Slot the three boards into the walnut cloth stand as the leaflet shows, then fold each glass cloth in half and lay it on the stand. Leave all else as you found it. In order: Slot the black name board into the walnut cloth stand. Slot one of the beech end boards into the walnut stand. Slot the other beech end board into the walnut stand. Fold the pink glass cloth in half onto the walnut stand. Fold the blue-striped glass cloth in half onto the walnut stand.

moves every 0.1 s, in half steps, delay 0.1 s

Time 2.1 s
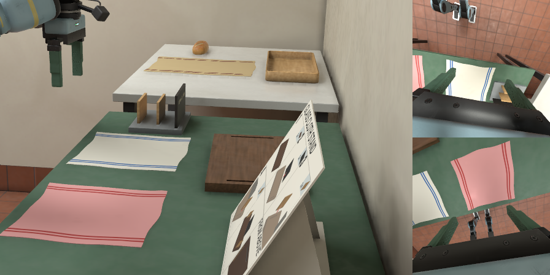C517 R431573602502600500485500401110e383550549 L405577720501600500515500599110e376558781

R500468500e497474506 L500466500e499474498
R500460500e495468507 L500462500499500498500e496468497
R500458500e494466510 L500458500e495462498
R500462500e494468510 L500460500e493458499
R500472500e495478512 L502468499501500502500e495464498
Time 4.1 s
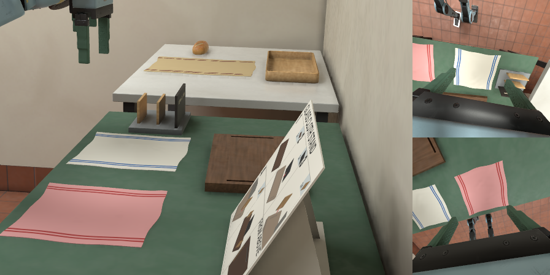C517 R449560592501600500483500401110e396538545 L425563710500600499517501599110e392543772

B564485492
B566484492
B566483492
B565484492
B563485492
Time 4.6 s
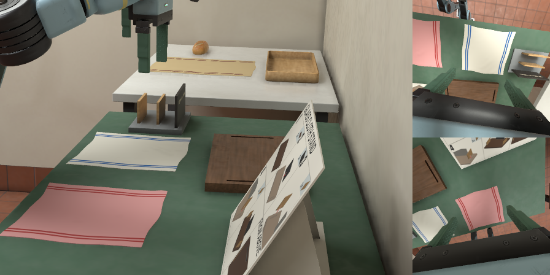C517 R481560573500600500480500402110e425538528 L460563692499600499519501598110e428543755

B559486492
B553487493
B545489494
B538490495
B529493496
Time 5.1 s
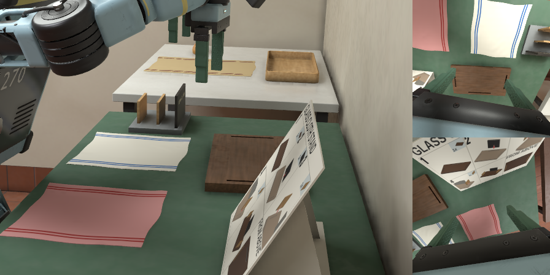C517 R506560557500600500478500403110e450538513 L489563676499600499522501598110e459543740

B519496498
B509498499
hold
hold
hold
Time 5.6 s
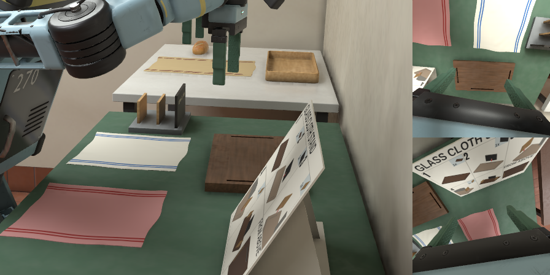C517 R512560553500600500477500403110e458538508 L495563672499600499523501597110e469543735

hold
hold
hold
hold
L497512524500510500460e473494521
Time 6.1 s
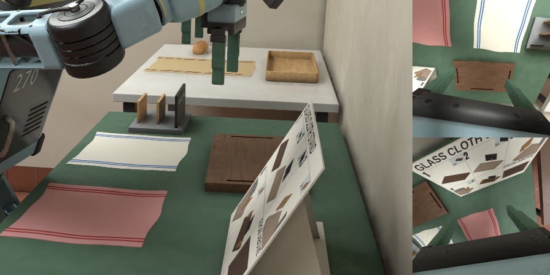C517 R512560553501600500477500403110e458538508 L495563672500600499523501597110e469543735

L495526550500522500460e444498543
L493534572500530500460
L491540582500536500460
L491542586499538498460
L490542584499538498469
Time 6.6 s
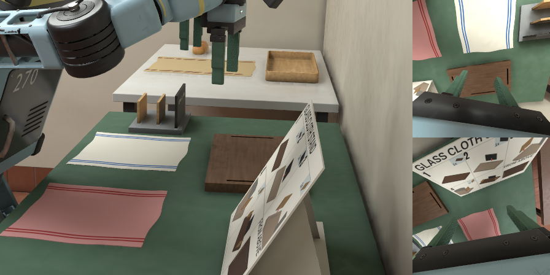C517 R512560553501600500477500403110e458538508 L493571689499600499546501589054e454543745

L490542584500538500500
L490542584500538500500
L491542586499538498500
L491542586501536497500
L490542584502536499500
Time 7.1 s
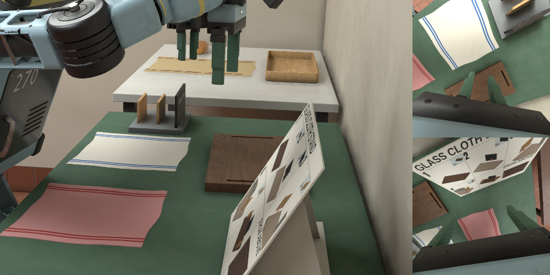C517 R512560553501600500477500403110e458538508 L490582712500600499573501568030e430542753

L491542586502538499500
L493542585499538498500e447496503
L491542586499538498500e455500501
L491542586501538497500
L491542586502538499500
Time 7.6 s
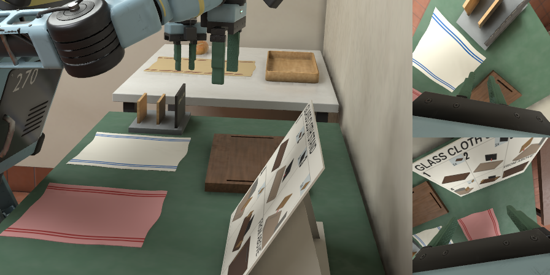C517 R512560553501600500477500403110e458538508 L487594735500600499592501539030e415540754

L490542584502538499500
L491542586502538499500
L491542586501538497500e488506499
L492540583501536497500
L494534569502530499500
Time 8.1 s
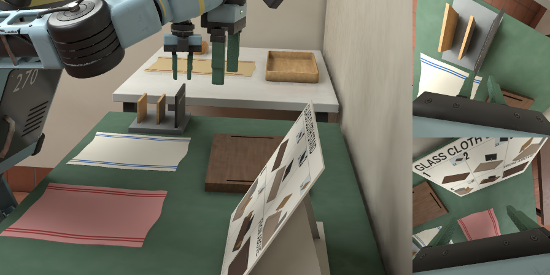C517 R512560553501600500477500403110e458538508 L484605758500600499600500505030e409539754

L495524550502522499500
L498512526502514499500
hold
L500500500
hold
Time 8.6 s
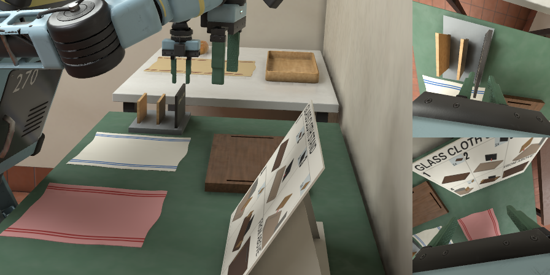C517 R512560553501600500477500403110e458538508 L483609767500600500600500490030e409540754

L498504501
L498520508500498500500
L495538516
L498550513500498500500
L500554504
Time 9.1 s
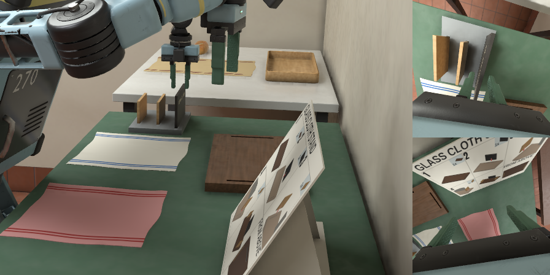C517 R512560553501600500477500403110e458538508 L482615769500600500600500491030e410540754

L500550500
L499542498e507512501
L497524499
L500508500
hold
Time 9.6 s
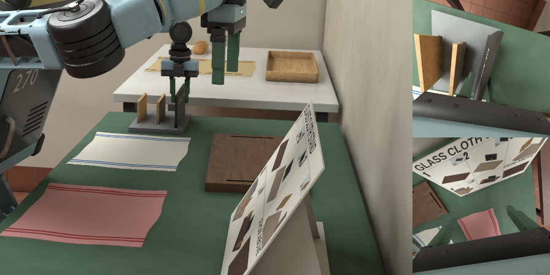C517 R512560553501600500477500403110e458538508 L482625769500600500600500492030e413542754

L500500500500500500470
hold
hold
hold
hold
hold
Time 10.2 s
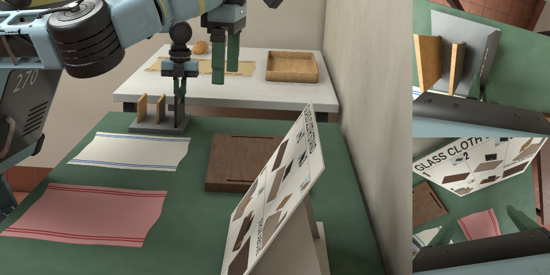C517 R512560553501600500477500403110e458538508 L482625769500600500600500491007e413542754

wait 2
L500474500
L500444500
L502424499
L505416493
L517418480
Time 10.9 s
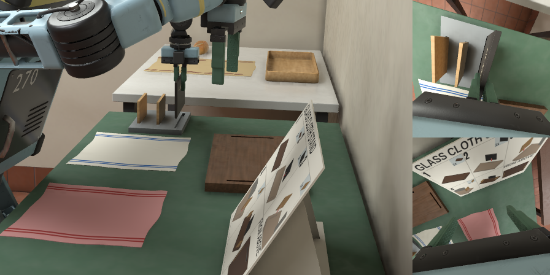C517 R512560553501600500477500403110e458538508 L482613769500600500600500492007e410541754

L529428464
L546454442
L560482425
L567498417
L569500416
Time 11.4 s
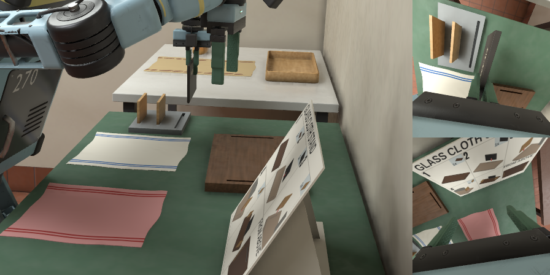C517 R512560553501600500477500403110e458538508 L494600755500600500600500492007e416540754

L567498417
L567498417
L565498418500498500500
L567498417
L567498417
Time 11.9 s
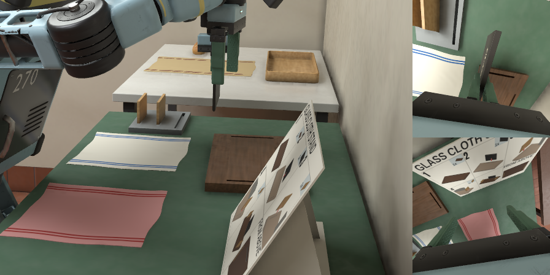C517 R512560553501600500477500403110e458538508 L512600733500600500600500493007e436545752

L567498417
L567498417e583512461
L568498419
L568496419
L567498417500498500500
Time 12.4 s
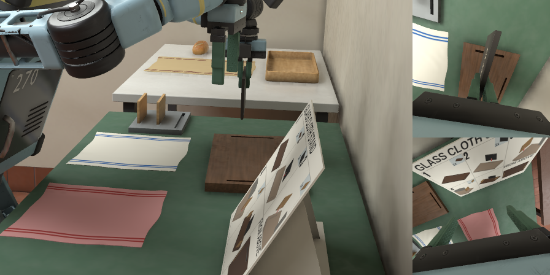C517 R512560553501600500477500403110e458538508 L531600711500600500600500493007e459549742

L565498418
L565498418
L565498418
L567498417501500497500e564496421
L568506419
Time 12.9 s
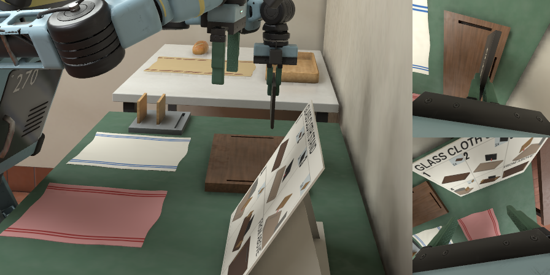C517 R512560553501600500477500403110e458538508 L549600689499600499600501494007e479552724

L564518423
L550544440
L533564460
L517564482499498498500
L506552494
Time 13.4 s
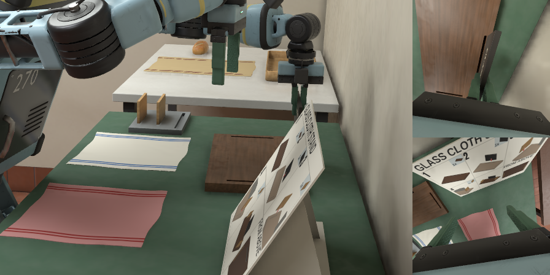C517 R512560553501600500477500403110e458538508 L562611673500600500600500494007e492555703

L502528499
hold
L500500500
hold
hold
hold
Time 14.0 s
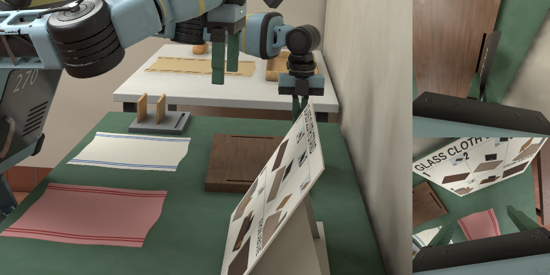C517 R512560553501600500477500403110e458538508 L563616673500600499600500495007e492558702

L491512505501500502500
L485526510502498504500
L489530508
L496522505
L498520501
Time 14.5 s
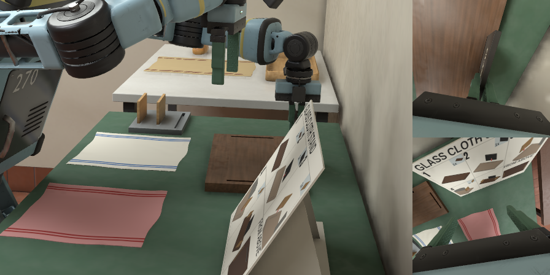C517 R512560553501600500477500403110e458538508 L561621675499600500600501496007e491560703

L498522501
L500524500
L500524500
Le499500498
L498510501500500500500
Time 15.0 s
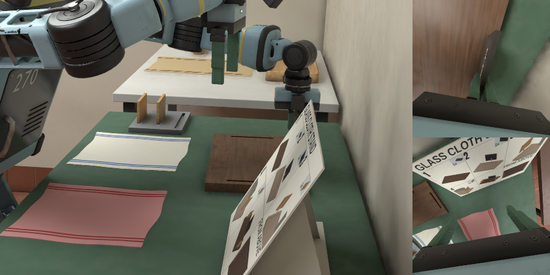C517 R511560553501600500477500403110e458538508 L561626675499600500600501496007e491562702

hold
hold
L498506501501500502522
L498496501
L500468500
